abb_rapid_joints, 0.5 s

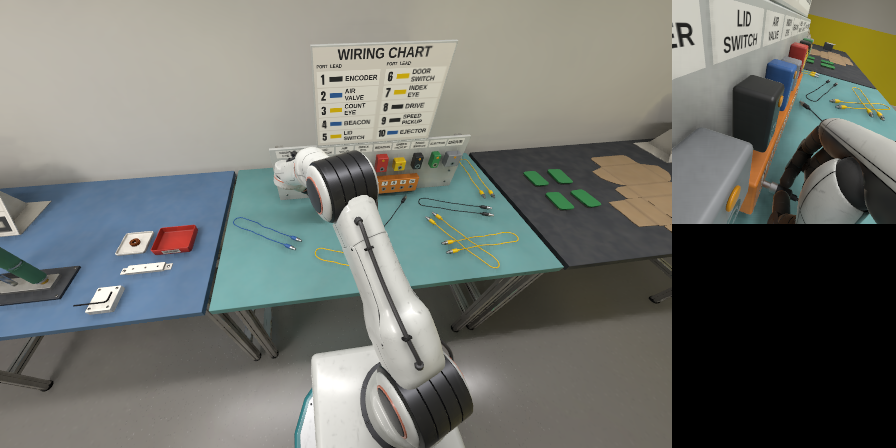R joints -19 47 80 -70 73 128, 769 68 884, 37 -3 -93, -6 -100 1, 0, tips 26 51 155, 26 79 157, 9 64 89, -14 61 78, -32 60 71. Torso joints 530. Base. Head -8 49. Camera 19 147 1594, 65 -9 -75, -14 -99 0
MoveAbsJ [-19.2,47.0,79.8,-70.2,72.7,128.0], vmax, fine, tool0;
g_MoveTo 0.0;
Set_thumb [25.9,51.0,154.5];
Set_index [25.8,79.4,156.8];
Set_middle [9.2,64.1,88.9];
Set_ring [-14.5,61.5,78.5];
Set_little [-31.7,59.6,71.4];
Set_torso [530.0];
Set_base [0.0,0.0,0.0];
Set_head [-7.8,48.6];

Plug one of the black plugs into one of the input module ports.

MoveAbsJ [-19.0,47.7,78.7,-70.2,72.8,127.4], vmax, fine, tool0;
Set_thumb [28.3,68.3,146.3];
Set_index [29.0,62.5,147.8];
Set_middle [9.2,64.1,89.2];
Set_ring [-14.5,61.5,79.4];
Set_little [-30.9,59.5,72.3];
Set_base [-0.1,0.0,0.0];
Set_head [-7.6,48.6];
